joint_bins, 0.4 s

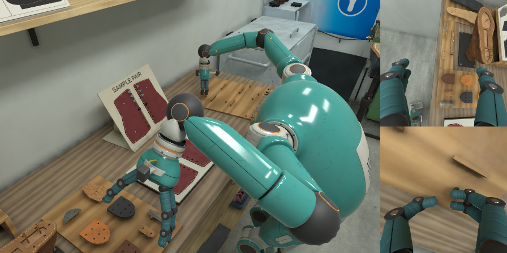R joints 114 81 -99 86 -75 73 86, 558 -374 847, 0 1 -100, -51 86 0, 22, tips 0 -20 129, 12 20 131, -12 19 130. L joints 117 147 -62 119 -94 104 -5, 244 625 1129, 20 54 -82, 98 -7 19, 126, tips 0 75 145, 12 -74 147, -12 -74 147. Torso joints 392. Base. Camera -18 894 1611, 37 -72 -58, -89 -46 0

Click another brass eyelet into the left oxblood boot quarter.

129 128 129 128 128 130 128 45 128 128 128 128 128 127 128 128 128 128 128 128 128 128 128 128 255 128 128 128 128 128 128 128 128 128 128 128 128 128
